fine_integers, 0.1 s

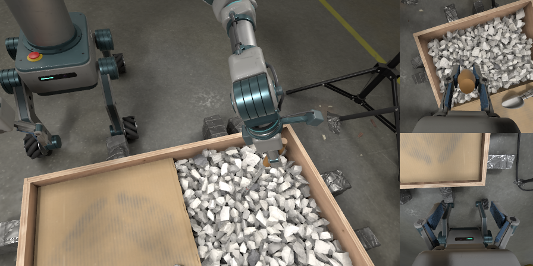R 521 -27 482, 0 0 -100, 0 -100 0, 96. L 692 537 491, 16 45 -88, 94 -34 0, 28. Camera 884 248 981, -50 22 -83, 29 95 8
52134,-2708,48191,31403,-5,-15,9600,69211,53742,49055,-22895,-16137,-5844,2823

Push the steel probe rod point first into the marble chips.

52182,-2675,48144,31404,-5,-14,9600,69124,53578,47930,-22961,-16133,-5758,0
